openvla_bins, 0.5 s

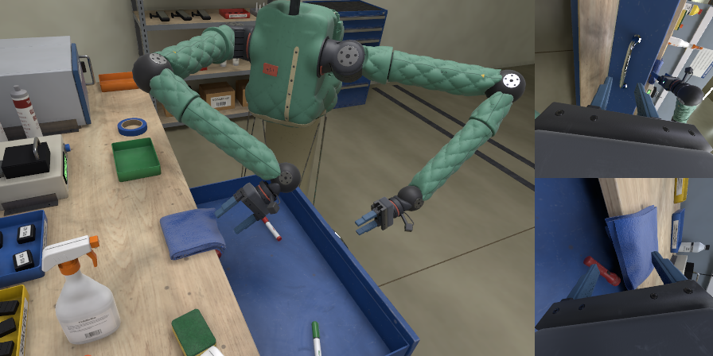R -111 127 1047, -79 62 5, -47 -54 -70, 92. L 312 165 1211, -88 45 -15, -24 -69 -69, 40. Camera 913, 6 -80 -60

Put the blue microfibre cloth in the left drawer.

126 131 128 128 128 128 213 130 128 128 128 128 128 94
